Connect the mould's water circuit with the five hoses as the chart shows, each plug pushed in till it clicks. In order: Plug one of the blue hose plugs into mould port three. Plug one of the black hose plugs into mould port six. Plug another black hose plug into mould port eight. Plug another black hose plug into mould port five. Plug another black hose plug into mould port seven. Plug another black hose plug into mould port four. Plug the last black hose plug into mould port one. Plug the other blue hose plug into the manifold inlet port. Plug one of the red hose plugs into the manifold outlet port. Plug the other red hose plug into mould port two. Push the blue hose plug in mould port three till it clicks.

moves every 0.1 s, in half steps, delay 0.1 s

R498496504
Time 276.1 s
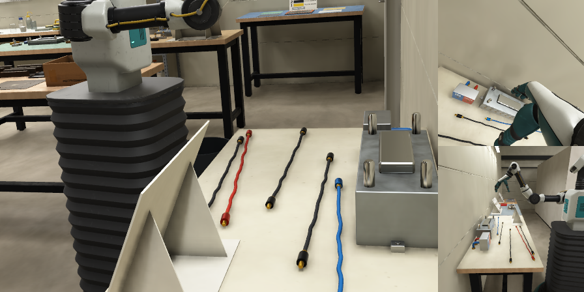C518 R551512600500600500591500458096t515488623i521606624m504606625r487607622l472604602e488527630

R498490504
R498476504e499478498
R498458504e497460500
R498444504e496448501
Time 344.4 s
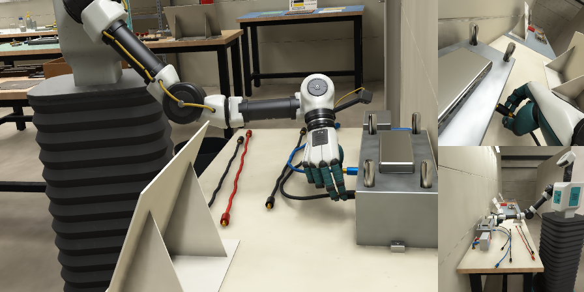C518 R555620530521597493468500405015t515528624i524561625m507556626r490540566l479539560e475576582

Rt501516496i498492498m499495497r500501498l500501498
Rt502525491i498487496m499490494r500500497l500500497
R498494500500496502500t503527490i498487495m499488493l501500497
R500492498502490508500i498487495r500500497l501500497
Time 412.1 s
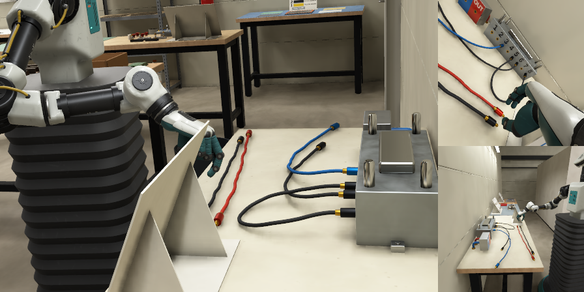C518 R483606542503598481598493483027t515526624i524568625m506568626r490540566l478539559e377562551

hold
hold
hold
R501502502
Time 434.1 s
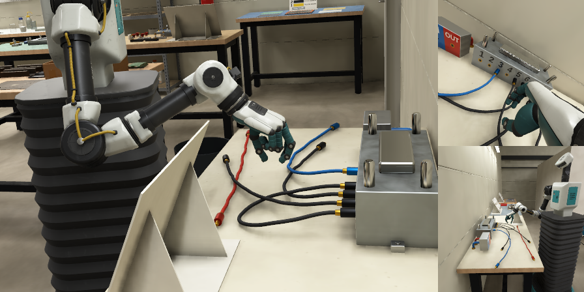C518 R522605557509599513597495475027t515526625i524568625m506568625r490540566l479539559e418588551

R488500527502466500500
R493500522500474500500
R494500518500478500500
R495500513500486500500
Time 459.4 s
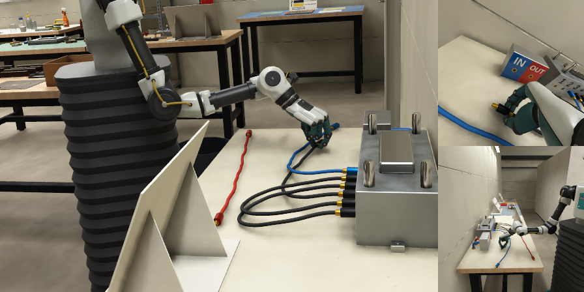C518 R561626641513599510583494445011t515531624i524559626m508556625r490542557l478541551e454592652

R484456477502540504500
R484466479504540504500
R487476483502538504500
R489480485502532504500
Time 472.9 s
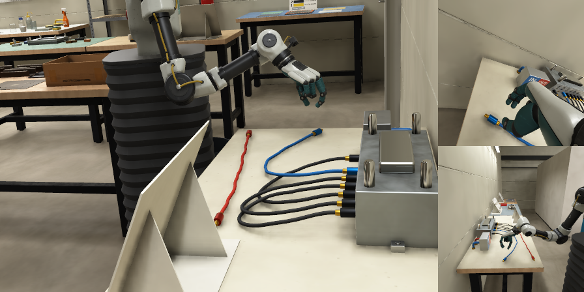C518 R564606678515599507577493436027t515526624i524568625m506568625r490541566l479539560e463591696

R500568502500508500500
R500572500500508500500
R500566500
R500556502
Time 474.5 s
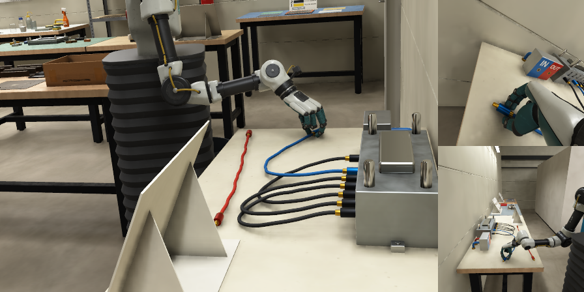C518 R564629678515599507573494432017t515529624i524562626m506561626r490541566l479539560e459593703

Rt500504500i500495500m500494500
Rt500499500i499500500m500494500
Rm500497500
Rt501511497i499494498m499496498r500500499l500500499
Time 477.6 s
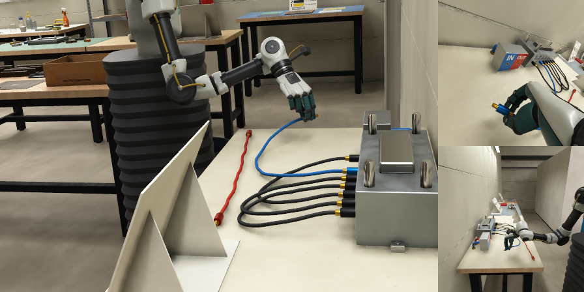C518 R557614670514599506538500407011t514531624i524559626m506556626r490543556l478542551e464592698

R499498496 B502469499
B502462498
B503462498
B503468498
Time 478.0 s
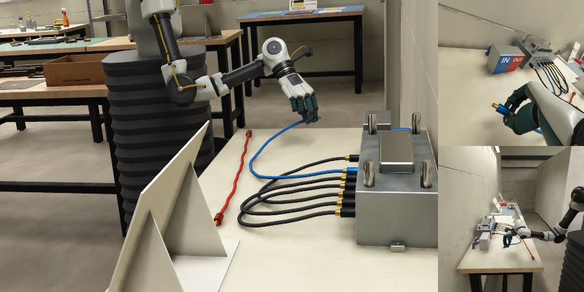C518 R558614656514599506538500407011t515531624i524559626m506556626r490543556l478542551e465591683

B502480499
hold
hold
hold
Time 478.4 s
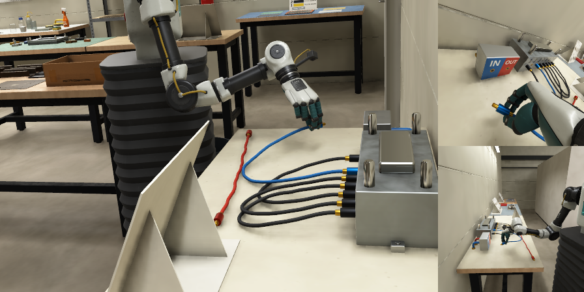C518 R558614648514599506537500407011t515531624i524559626m506556626r490543556l478542551e466592680

hold
hold
hold
hold
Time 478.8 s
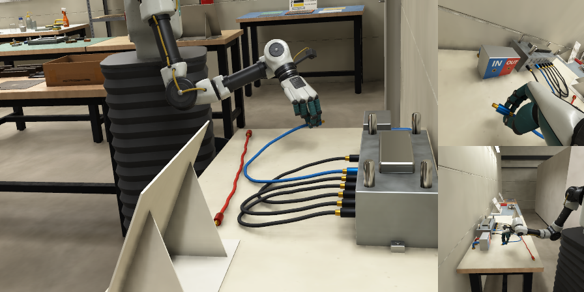C518 R558614649514599506537500407011t515531624i524559626m506556626r490543556l478542551e465591678

hold
hold
hold
hold
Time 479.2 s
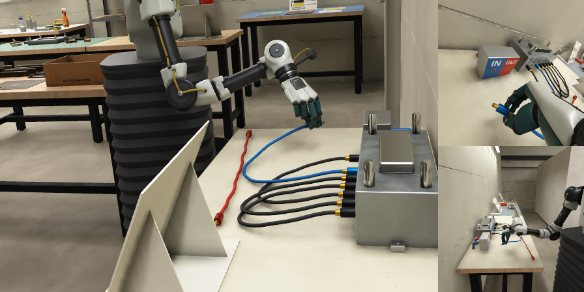C518 R558614649514599506537500407011t515531624i524559626m506556626r490543556l478542551e465592679

hold
R503498493500512500500
R507498486498524502500
R514496480498536502500
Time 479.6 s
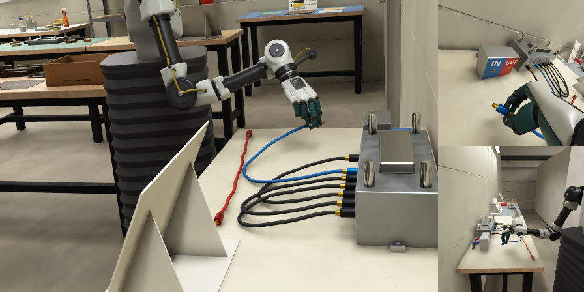C518 R558614648515599505533500406011t515531624i524559626m506556626r490543556l478542551e468591680

R519496475498542502500
R521496473498546502500
R521498473499544504500
R523498474500540502500
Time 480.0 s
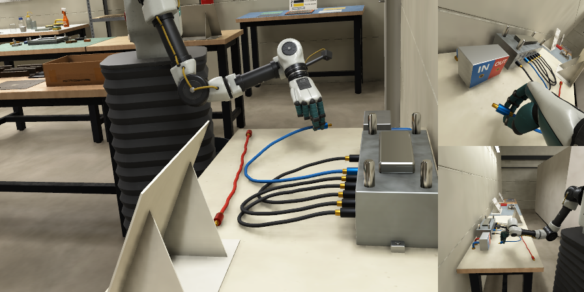C518 R562614642513599500505500400011t514531624i524559626m506556626r490543556l478542551e480588682

R526500478500536502500
R529502483500528502500
R532504489498522500500
R531504491498516500500
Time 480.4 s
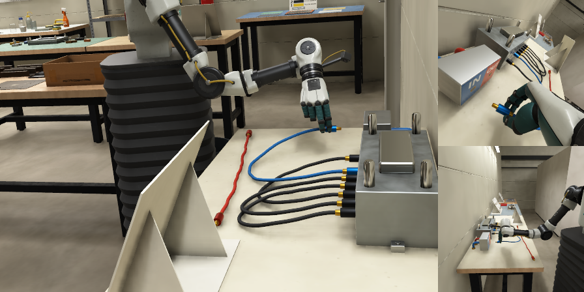C518 R567615638512599498484500401011t514531624i524559626m506556626r490543556l478542551e488585683

R527504494500514500500
R516500498
hold
hold
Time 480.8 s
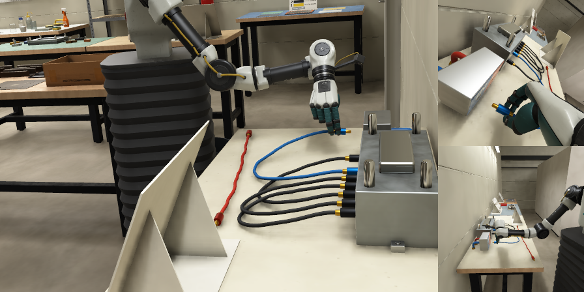C518 R573617636511599497474500403011t514531624i524559626m506556626r490543556l478542551e496580684

hold
R498496500
R502498500
R514504497497502495500
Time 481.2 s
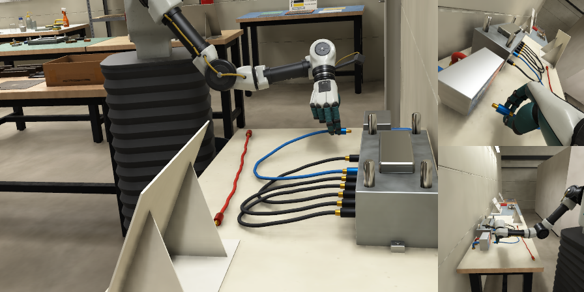C518 R573617636512599497474500403011t514531624i524559626m506556626r490543556l478542551e496580684

R525512492496502491500
R529510492
R525504492499502496500
R518498496
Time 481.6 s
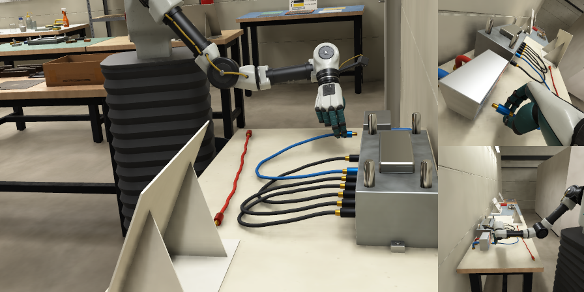C518 R578619634515599495473499404011t514531624i524559626m506556626r490543556l478542551e500578685

R512496499500500498500
R510496500
R510496500
R508496500
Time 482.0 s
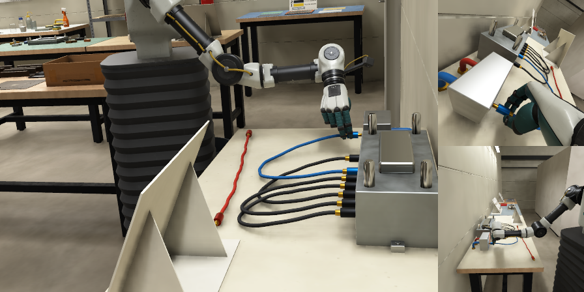C518 R581619634516599495473500404011t514531624i524559626m506556626r490543556l478542551e503576685

R506496501
R505494503
hold
hold
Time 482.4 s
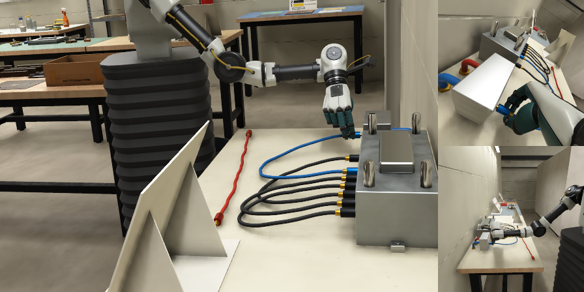C518 R582619633516599495473500404011t514531624i524559626m505556626r490543556l478542551e504575685

hold
R506494501
R510494500
R516492500500498500500
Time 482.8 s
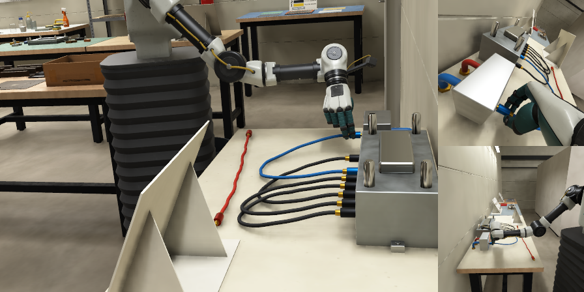C518 R582619633516599495473500404011t514531624i524559626m505556626r490543556l478542551e504575685

R519492502
R519494504
R522494505
R524494505500498498500
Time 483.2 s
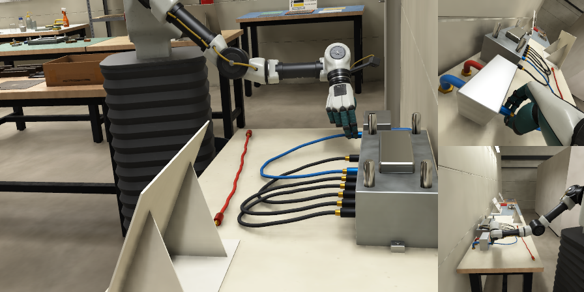C518 R584619633515599495473499404011t512532624i523559626m505556626r490543556l478542551e507572686

R526492505
R526492505
R526492505
R520494506
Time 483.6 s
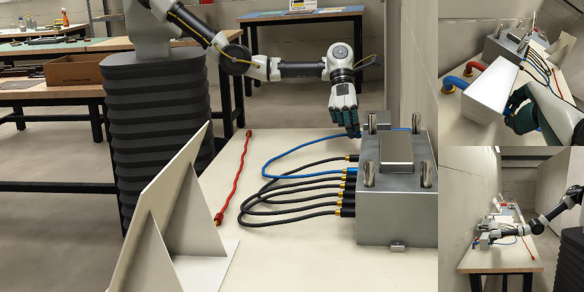C518 R585619633514599495473499404011t511532624i523559626m505556626r490543556l478542551e509570686

hold
R513494503
R506496501
R500496500499500496500
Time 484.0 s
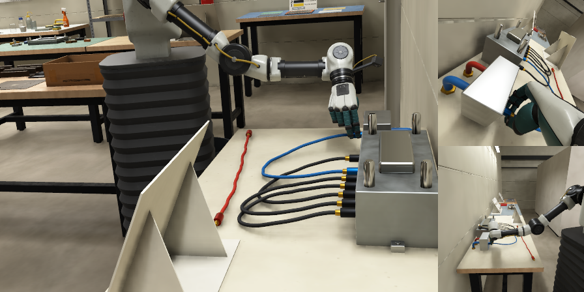C518 R585619633514599495473499404011t512532624i523559626m505556626r490543556l478542551e509570686

R496496499499500496500
hold
R498496500
hold
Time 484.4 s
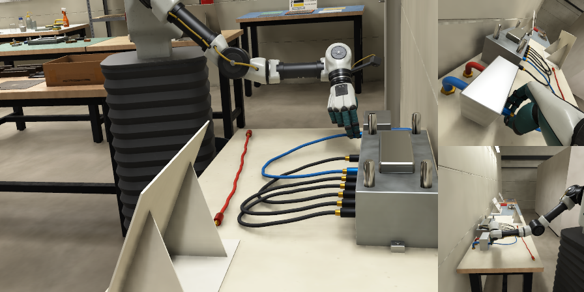C518 R585619633516599495473499404011t512531624i524559626m505556626r490543556l478542551e507572685

hold
Rt505523492i498487495m500490494r500500501l500500501
Rt504512496i499496497m501499497r500498503l501498502
Rt503499499i500506499m501508499r500499505l501499505
Rt502495500i500509500m500512500r500498505l500498505
Rt502494500i500509500m500512501r500499504l500499503
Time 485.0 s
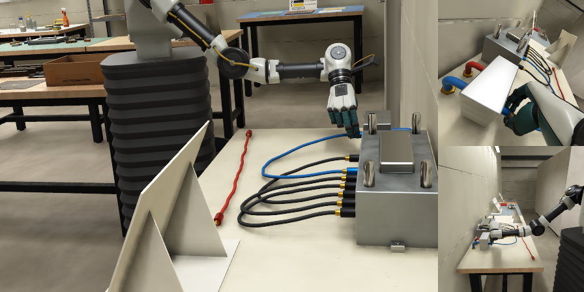C518 R585619633516599495473499404019t514529624i524563625m506562624r490541561l478540555e507572685

Rt501495501i500505500m500507501r500500502l500500502
Rt501498500m500501500r500500502l501500502
Rm500499500r500500502
R493486504t500501500r500500502l500500502
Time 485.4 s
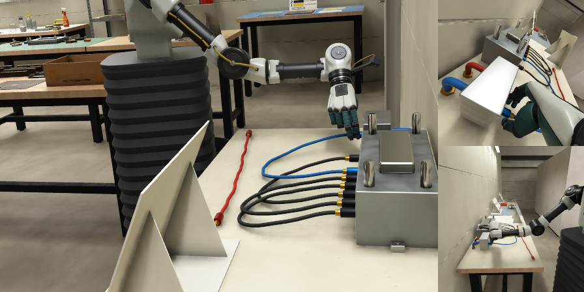C518 R585619632516599495473499404028t515525624i524568625m506568625r490541564l479540558e506572685

R487468505r500500502
R475446508l500500501
R457428512
R443430521500488500500l501499501
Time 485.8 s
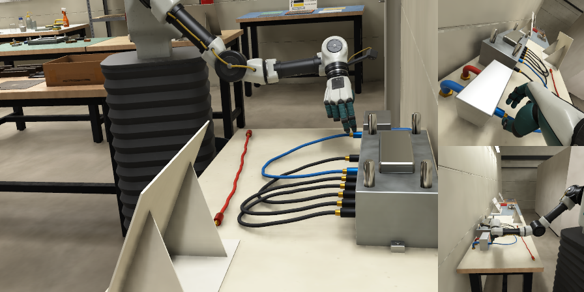C518 R580610634517598495473499404027t515525624i524568625m506568625r490541565l478540559e502576684

R437446530500468500500
R437468541498450502500
R446484541497438503500
R456494541497434503500
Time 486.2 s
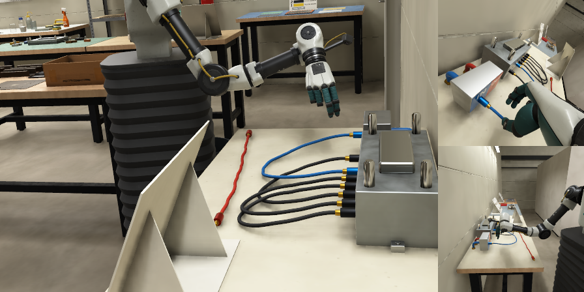C518 R569603640517599498503498400027t515526624i524568625m506568625r490541566l479539560e486585681

R462498539498432500500
R464502539498432500500
R463502537498432500500
R464504539498432500500
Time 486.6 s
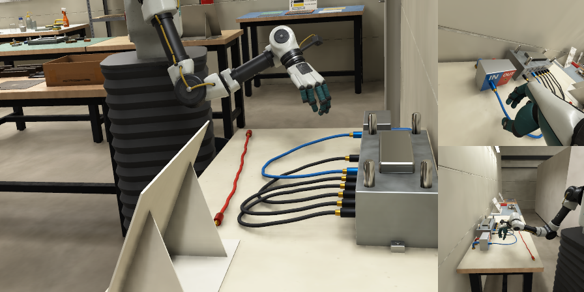C518 R561604648515599504548496412027t515526624i524568625m506568625r490541566l479539560e468589675

R466502538500432498500
R467504538500432498500
R469504538500434498500
R471504535500440500500
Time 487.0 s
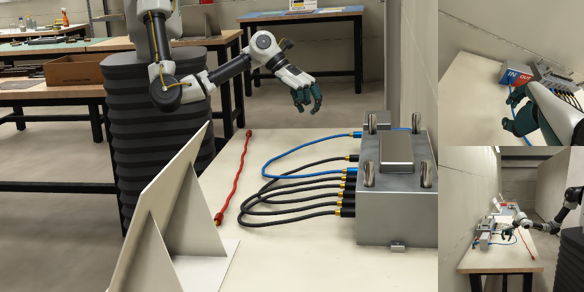C518 R555605655513599509582495443027t515526624i524568625m506568625r490541566l479539560e452585661

R474502532500446500500
R479502527500456498500
R484502522500464498500
R487502517500472500500
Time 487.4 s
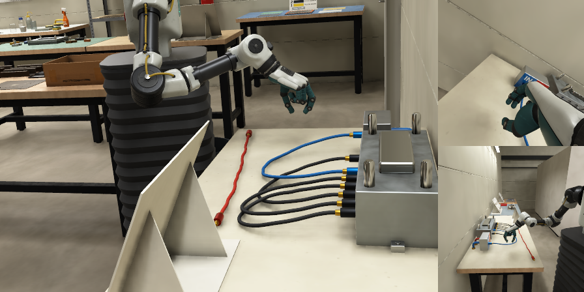C518 R550606661510599512596494472027t515526624i524568625m506568625r490541566l479539560e443575648

R491500514502478500500
R494498512502484500500
R497498507
hold
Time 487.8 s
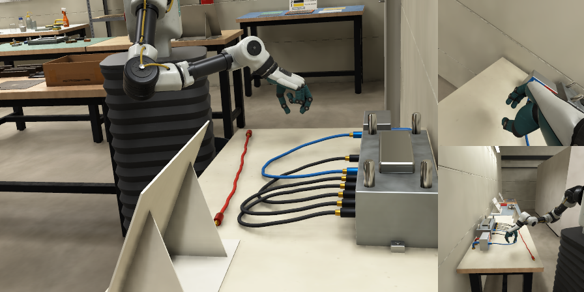C518 R548606663509599513598494484027t515526624i524568625m506568625r490541566l479539560e442570643

R500500502500500500500
hold
R502498502
hold
B495503500
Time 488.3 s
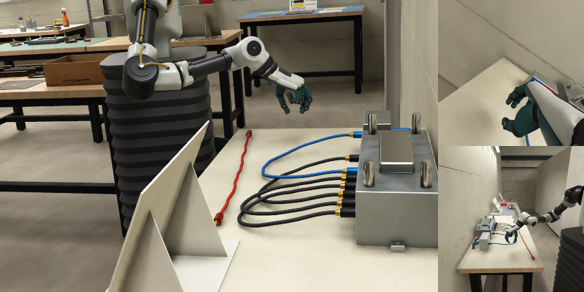C518 R548606663509599514599494484027t515526624i524568625m506568625r490541566l479539560e441569642

B486510501
B475518501
B465525501
B458530501
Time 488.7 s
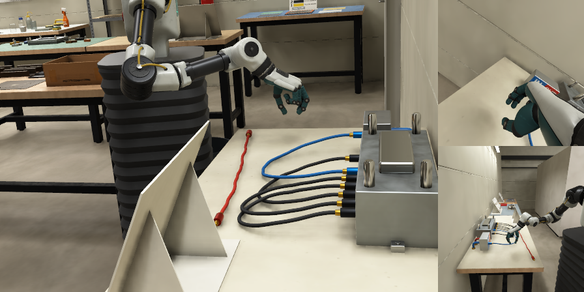C518 R542607667508599514599494484027t515526624i524568625m506568625r490541566l479539560e432569649

B455533502
B454533502
B458530502
B463526501
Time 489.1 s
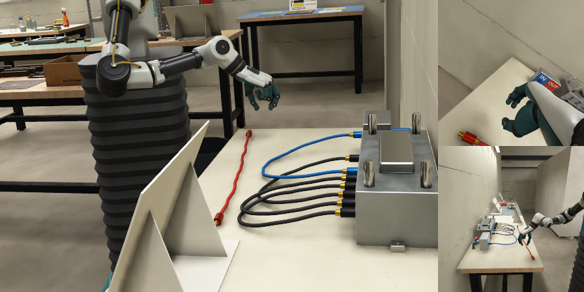C518 R522606682509599514599493485027t515526624i524568625m506568625r490541566l479539560e414569662

B472520501
B482513501
hold
hold
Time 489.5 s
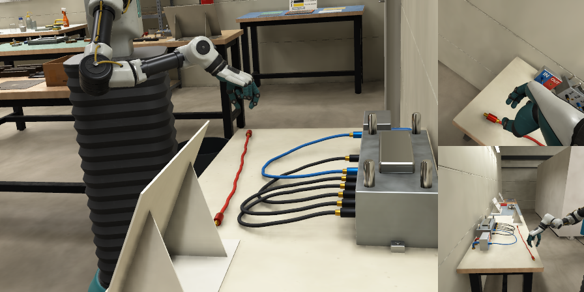C518 R511606690509599513599493485027t515526624i524568625m506568625r490541566l479539560e406570668

R508506500 B500500500
R507522503500498500500
R504542507500496500500
R508560507500496500500
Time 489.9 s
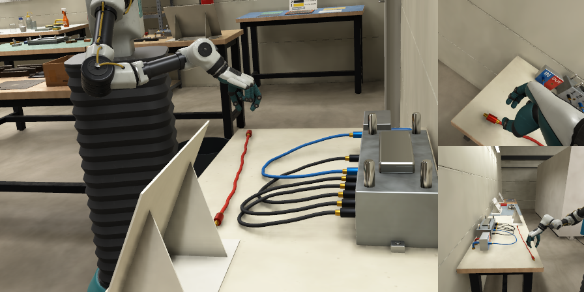C518 R513609689508599514599494486027t515526624i524568625m506568625r490541566l479539560e406574672

R511572504500496500500
R511570502
R506560501
R502544502
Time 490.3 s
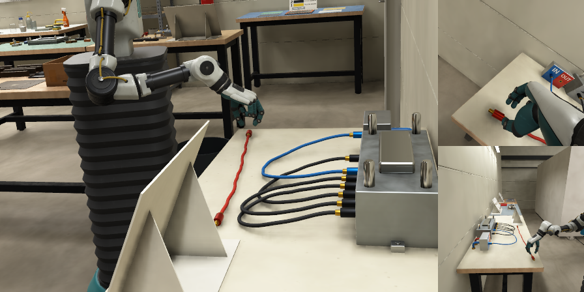C518 R514623689508599514599494488027t515526624i524568625m506568625r490541566l479539560e406582683

R500530502
R498520502
R500514502
hold
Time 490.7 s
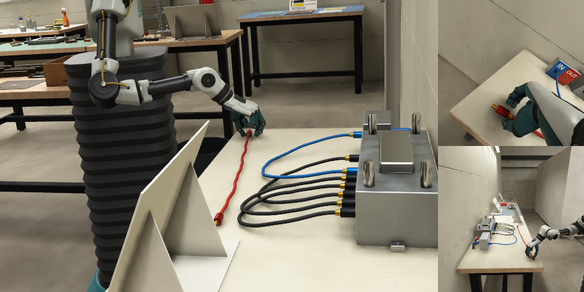C518 R515629689508599514599494488027t515526624i524568625m506568625r490541566l479539560e406584686

R500504502
hold
Rt500501500
hold
Rt500505500i500496500m500495500
R498504500
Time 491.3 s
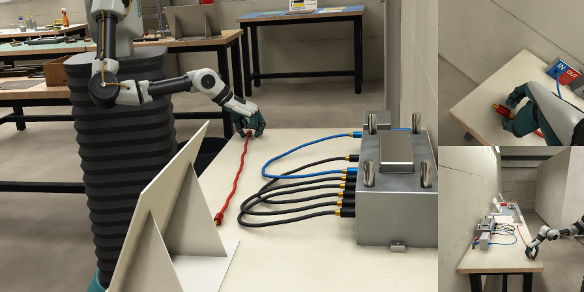C518 R515629689508599514599494488027t515525624i524568625m506567625r490541566l479539560e407585686

R498504498i500496500m500495500
Rt500505500i500496500m500495500
Rt499505500i500496500m500495500
Rt499505500i500496500m500495500
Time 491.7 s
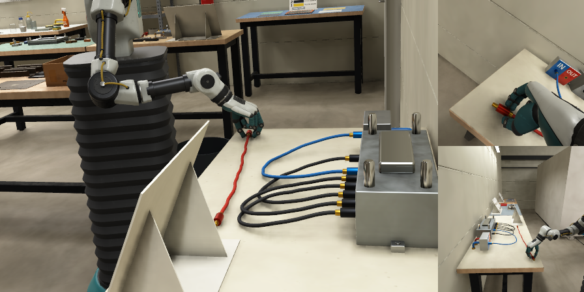C518 R514629689508599514599494488019t516528625i524563625m506561625r490541566l479539560e406584686

Rt499507499i500496500m500495500
R500506502t499508499i500496500m500495500
Rt499503499i500501500m500495500
Rt500511497i499496499m500497498l500500499
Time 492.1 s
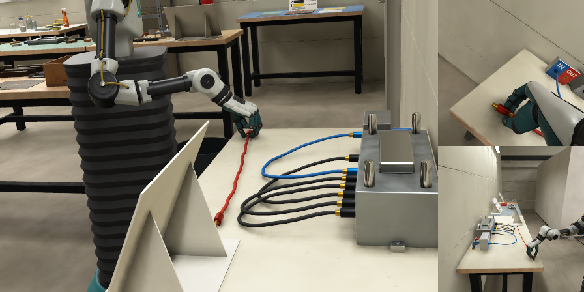C518 R514629689508599514599494488014t516529625i524560626m506556626r490541566l479539560e406584686

R502496500t501520493i498492497m499493495r500500497l500500497
R503476497t502528490i498488496m499490494
R511456496500508500500r500500497l501500497
R515448493500524502500t501522492i498490496m500491495r500500497l501501497
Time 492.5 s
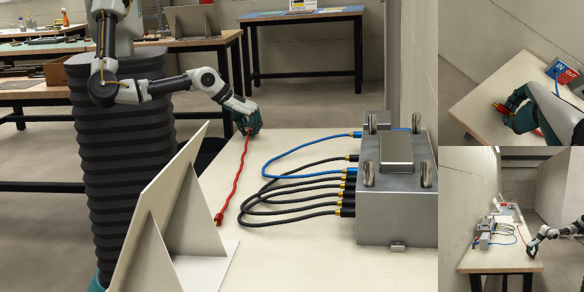C518 R515627688508599514599494488011t516532624i524560625m506556625r490541563l479539557e406583684

R517450492500538502500t501519494i498492497m500492496
R517458492501548504500i498491497r500500497l500500498
R517464492501552504500t501520493m499491496r500500497l500500498
R517470492501554504500t502522492i498489496m499490495l500500498
